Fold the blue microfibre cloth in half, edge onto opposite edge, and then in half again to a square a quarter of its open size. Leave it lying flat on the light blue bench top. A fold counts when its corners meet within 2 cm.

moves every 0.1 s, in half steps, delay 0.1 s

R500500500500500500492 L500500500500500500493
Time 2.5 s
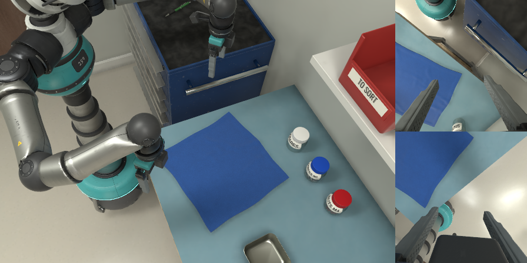C559 R475717344501600500462500408080e414685330 L517714437500600499537500593080e487679493

R501512517496508495500e490500494 L506514494500486496500e499498506
R504532547488518485487e482492491 L515534488500466488485e498496508
R504548570483528478500e482488491 L524552484500448481500e499504506
R505558580480534476489e498498499 L528564482499438476491e501516498
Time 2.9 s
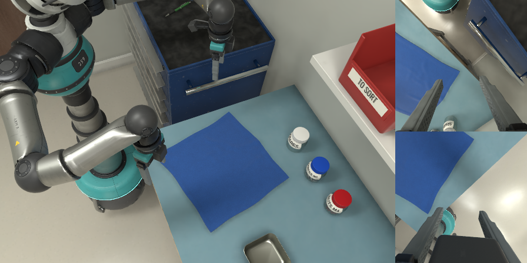C559 R475723352510599491451497413063e411684329 L520720435508600501515498599064e487679493

R505566583481534474500e523514512 L527574479499438476500e500512500
R505570583481530477489 L529576480499442478490
R505570580485528479500 L527576479500446481500
R506574579485528479497e564532544 L526582481500450481500e504556467
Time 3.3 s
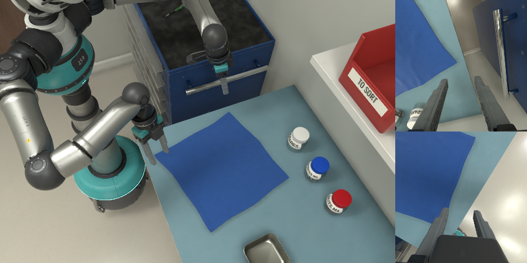C559 R476736368522594475434496425043e416687332 L525735431521598506476499597046e487682491

R504576570486526480500e563522546 L524582484499456483500
R504578559489520484500e559518550 L519586488499462486500
R503570544493516489500e544524543 L515576488498472487500
R500558531495512492500 L510564492498480492503
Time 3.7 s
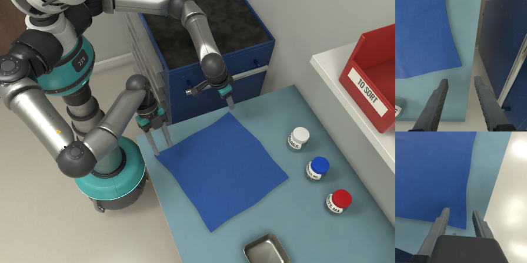C559 R477753382529588462422499438040e430693342 L530753428529595514447504585046e487692483

R498538518496506495500 L507540497500488496500
R500516507 L501516498501496498495
hold
hold
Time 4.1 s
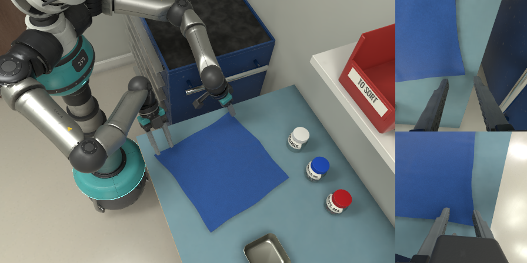C559 R477759386530586459419500441040e434698348 L531760427531594516441505581044e487697479

hold
hold
R500518504 L501518503
R499536509 L500536507
R499542509 L500542507
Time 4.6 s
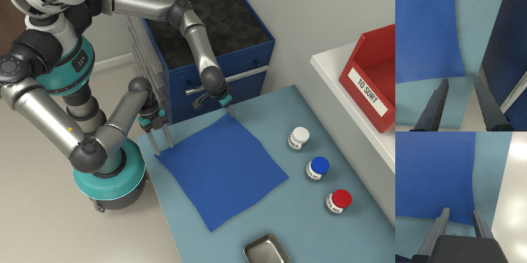C559 R477763387529586459419500441040e435700349 L531764427530594516441505581044e486699480

R501534503 L501534503
R498526499 L500526500
R500520500 L500520500
R500516500 L500516500
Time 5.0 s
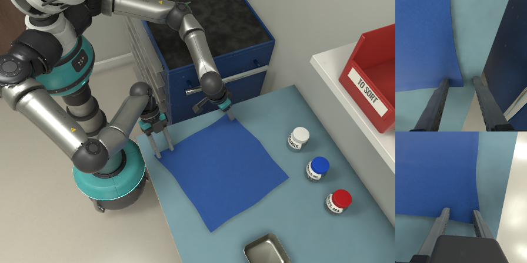C559 R477768387530586459419501441040e435703350 L531768428531594516441506581043e486701479

hold
hold
R502510501502500504490 L503512495497500501490
R504508505502500504490 L507508493497500498479
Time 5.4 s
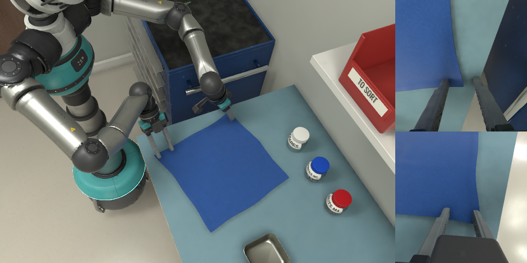C559 R477768387530586459419501441037e435702350 L531768427531594516441506581040e486701479

R505506503501500503490 L509506489497500498500
R503506502501500503490 L509506489495500497479
R505506503502500501490 L506506490493500496500
R505506503502500501490 L504508493491500495493
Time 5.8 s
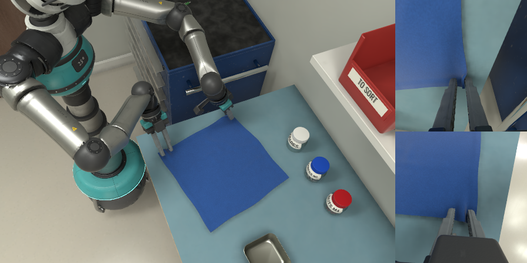C559 R479768388530586459419500441020e435702351 L533768425534593512441512580011e486701479

R507506504502500501490 L506508490488502493495
R505506503499500502494 L505508491488500493500
R503506502500500500495 L504508493491500495500
R502506501502500501500
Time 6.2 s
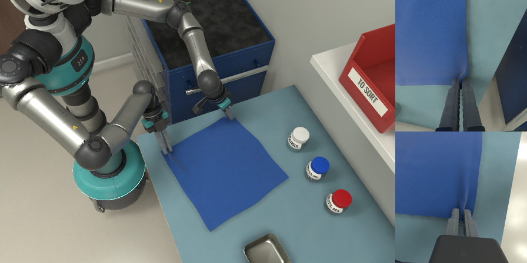C559 R479768389530586459419500442007e436703352 L534768424539592505442520579004e486702483

hold
hold
R496476510 L500478500
R489446522e516464505 L494448510
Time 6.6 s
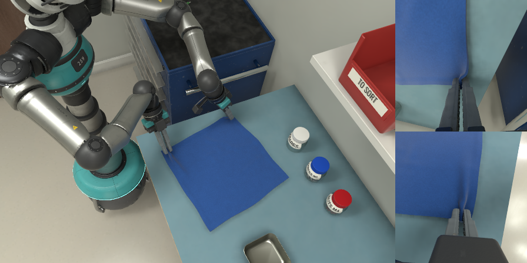C559 R479766389529587459419500442006e436702352 L534767424539592505442520579003e486701484

R478430540e530434516 L479430534
R464430555e538422533 L462432554
R456444564e542416549 L454446568
R454460568e540422565 L447462575e490488548
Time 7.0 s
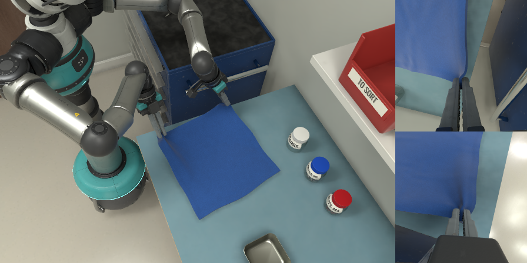C559 R472752400530587460419500441006e444686358 L527753434540592504443521579003e485695497

R452468571500500500500e537426574 L444470580e473486587
R449472572e530428582 L444474583499500502500
R451476568e522440579 L445472581
R459484555502500504500e512460561 L455476566502500501500
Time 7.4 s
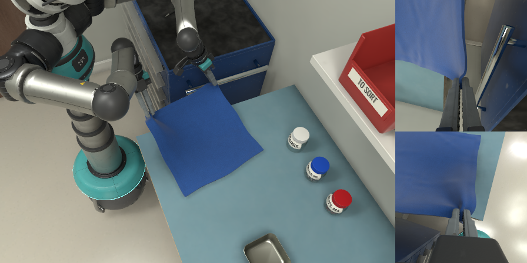C559 R461746415530586459419501441006e451671376 L515746452540592504443521579003e478692516

R495498504508496510500e492480486 L494482510504502500500
R533512450515494514500 L534488453507506500500
R555514419517492515500 L554496420508506498500
R556506417514492511500 L556500420508504498500
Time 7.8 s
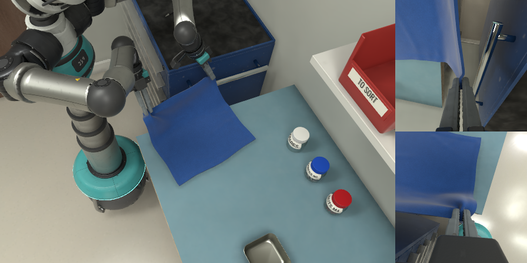C559 R465747408524592468422499438006e446669364 L519744446540591506445518582003e481691509

R550500425513494510500 L553498429507504497500
R545500434511496509490 L546498437505504496500
R528500458 L527500460
R508500486502498501500 L510500487
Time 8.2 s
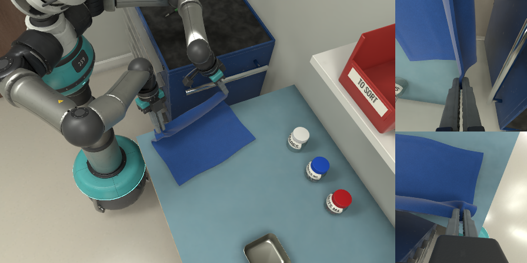C559 R475747395519595476424499435004e437670350 L528744433542591509447516584003e486691494

hold
hold
L500500500500502500500
hold
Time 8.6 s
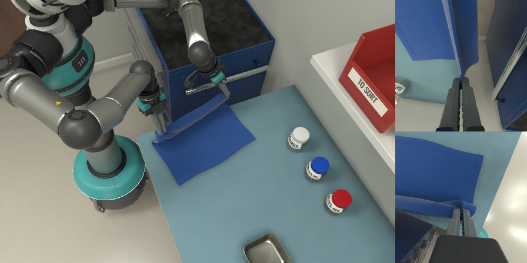C559 R475747395519595476424499435004e437670350 L528744433542590509448516584003e486691493

hold
hold
hold
L500500500
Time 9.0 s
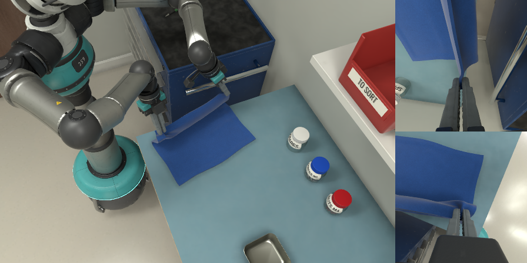C559 R475747395519595476424499435004e437670350 L528744433542590508448516584003e486691494

hold
hold
hold
hold
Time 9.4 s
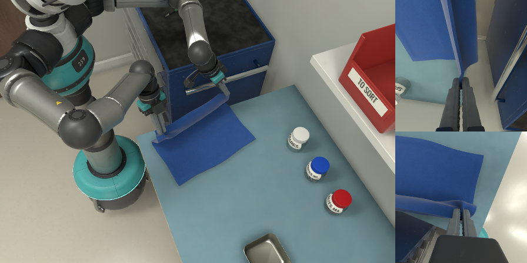C559 R475747395519595476424499435004e437670350 L528744433542590508448516584003e486691494

hold
hold
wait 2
R520506482507496507500 L524506480507502493500
R539512463515492514500 L547512458513504487500
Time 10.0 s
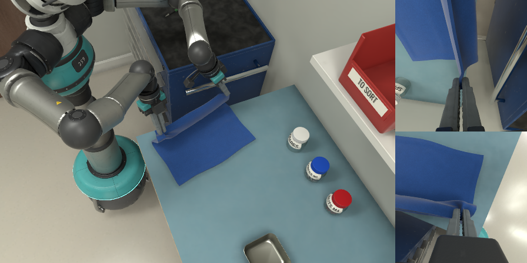C559 R476747394518596478425499434004e436671349 L530744432544589510449516585003e487691491

R546520451519490519500 L553522444517506484500
R545526453520490517500 L551528447517506484500
R542532455515492514500 L545538453513506487500
R536540456513492510500 L540546454508504491500
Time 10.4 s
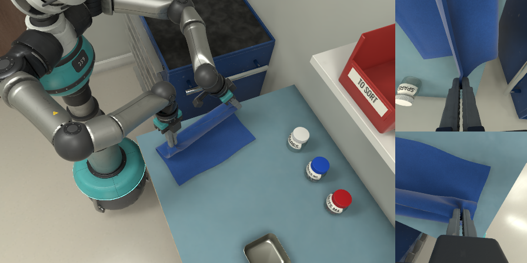C559 R486753384506600492430499429004e433677345 L541750420553583518454511588003e487694473

R528546458509494508500 L531554461506504494500
R522544464507496507500 L523552467506504494500
R514538473506496506500 L514544478503504495500
R509528482505496503500 L509534485502502497500
